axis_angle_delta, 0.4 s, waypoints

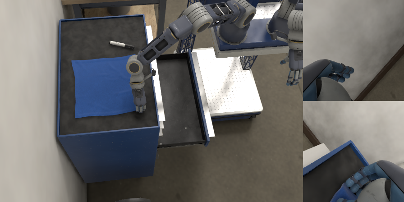R 575 -653 402, 0 0 -100, 100 6 0, 23, tips 13 20 104, 18 55 105, 3 55 105, -10 55 102. L 617 -73 663, 0 0 -100, -100 0 0, 81, tips 13 10 103, 18 -89 104, 3 -89 105, -11 -90 102. Camera 1254 -731 1745, -46 8 -88, 12 99 3

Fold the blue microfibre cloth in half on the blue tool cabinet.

right position: -0.5 0.0 -0.3; rotation: 0.70 -0.66 0.26 0.2; gripper: 0.9; thumb: 0.0 0.6 0.0; index: 0.0 -0.8 0.0; middle: 0.0 -0.8 0.0; ring: 0.0 -1.0 0.0
left position: 0.0 0.0 0.0; rotation: -0.38 -0.93 0.02 0.1
